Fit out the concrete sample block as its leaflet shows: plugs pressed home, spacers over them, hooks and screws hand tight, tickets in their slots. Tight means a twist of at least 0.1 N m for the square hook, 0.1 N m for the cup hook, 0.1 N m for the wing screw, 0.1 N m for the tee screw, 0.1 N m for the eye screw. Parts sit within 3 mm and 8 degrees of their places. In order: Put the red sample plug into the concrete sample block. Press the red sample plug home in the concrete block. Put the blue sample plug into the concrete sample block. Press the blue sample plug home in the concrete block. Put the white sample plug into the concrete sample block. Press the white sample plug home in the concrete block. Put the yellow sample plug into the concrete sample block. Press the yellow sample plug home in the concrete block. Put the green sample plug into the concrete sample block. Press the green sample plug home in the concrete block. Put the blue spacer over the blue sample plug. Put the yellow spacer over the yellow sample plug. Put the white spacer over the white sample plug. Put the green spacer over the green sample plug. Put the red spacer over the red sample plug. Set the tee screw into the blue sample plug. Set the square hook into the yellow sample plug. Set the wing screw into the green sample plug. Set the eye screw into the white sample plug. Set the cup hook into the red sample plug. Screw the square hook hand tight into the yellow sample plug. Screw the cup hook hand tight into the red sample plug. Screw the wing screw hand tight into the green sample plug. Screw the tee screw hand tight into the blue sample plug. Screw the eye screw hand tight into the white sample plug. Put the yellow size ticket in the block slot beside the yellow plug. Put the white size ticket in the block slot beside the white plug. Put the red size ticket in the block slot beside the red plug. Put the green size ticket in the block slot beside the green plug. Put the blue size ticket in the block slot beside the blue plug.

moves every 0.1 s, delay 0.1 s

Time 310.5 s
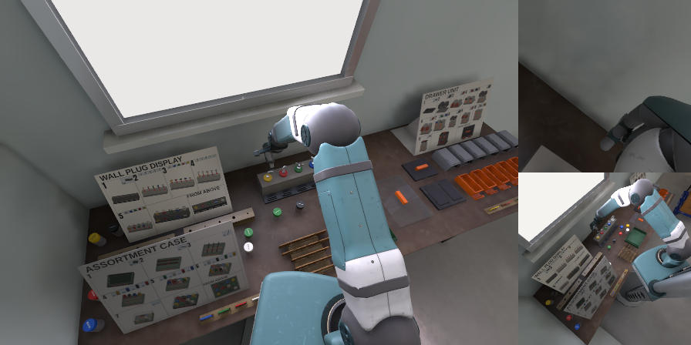C555 R509693397506597475479525594033t515513625i515580625m506543574e529571324

R493501485499498500500
R488501490499497500500
R485501495500497500500
R483500500500497500500
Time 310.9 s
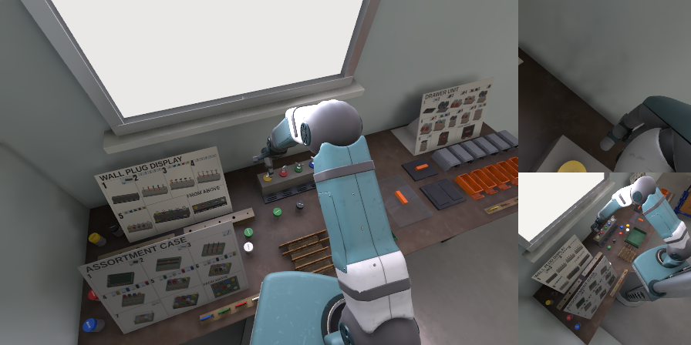C555 R506694392507597475476526594033t515513625i515580625m506543574e527569323

R484500504500498500500
R488500508500499500500
R492500512500499500500
R498500515500500500500
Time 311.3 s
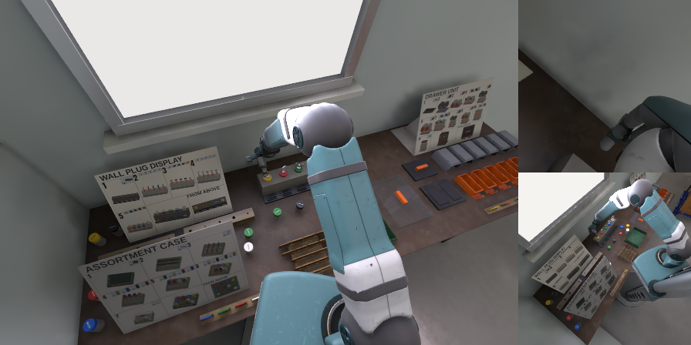C555 R500694394507597475473526593033t515513625i515580625m506543574e525572324

R504500515500501500500
R510500513500502500500
R515501509500503500500
R517501504500503500500
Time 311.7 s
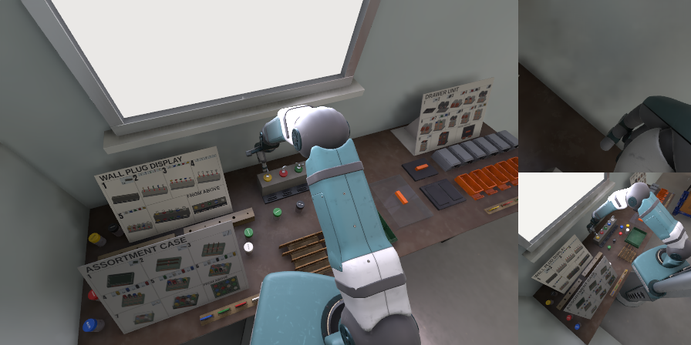C555 R503694400507596475475526593033t515513625i515580625m506543574e526575326

R517500499501503500500
R514499493501502500500
R510499488500502500500
R505500486
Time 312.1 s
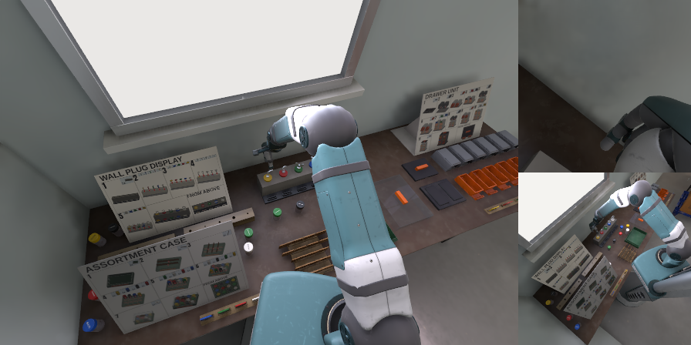C555 R509694399506597475479526594033t515513625i515580625m506543574e529572325

R500500485500499500500
R494500486500498500500
R489500489500497500500
R486501494500497500500
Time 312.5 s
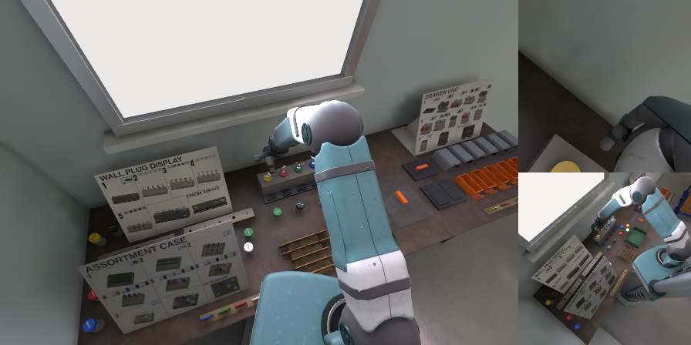C555 R508694393506597475478525594033t515513625i515580625m506543574e528569323

R484501498499497500500
R484500504499497500500
R486500508500498500500
R490500512
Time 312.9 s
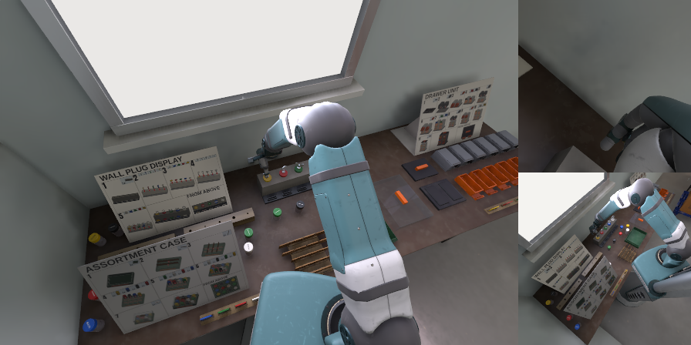C555 R501694393507597475473526593033t515513625i515580625m506543574e525571323

R495500515
R502500515500501500500
R508499513500502500500
R509499508500502500500
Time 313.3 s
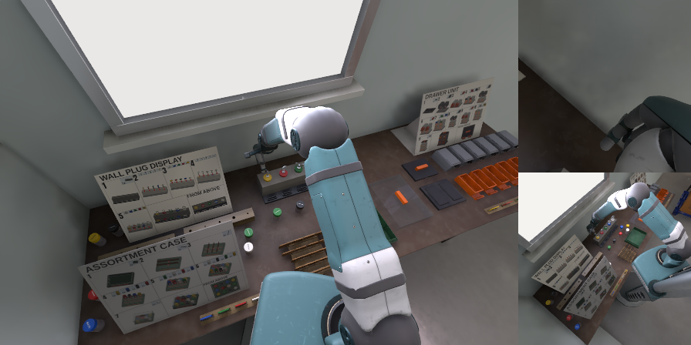C555 R501694399507597475474526593033t515513625i515580625m506543574e525575325

R508499505500502500500
R506500503
R504500501501501500500
R503500500
